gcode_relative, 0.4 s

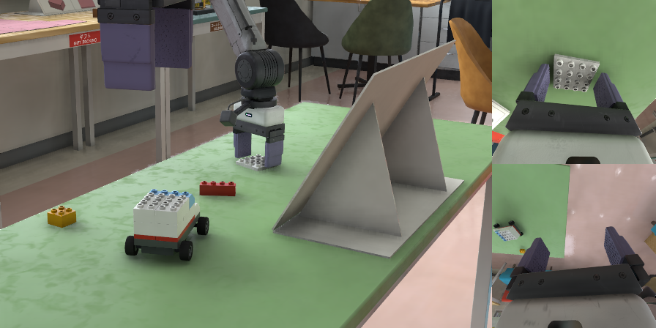R 401 -382 1044, 0 0 -100, 0 -100 0, 94. L 338 468 720, 0 0 -100, -82 58 0, 76. Base. Camera 602 -986 1151, -19 94 -29, 98 20 2

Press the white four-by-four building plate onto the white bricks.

T2 G91 G1 X0.3 Y-0.4 Z-0.1 A0.0 B0.0 C0.0 S57.6
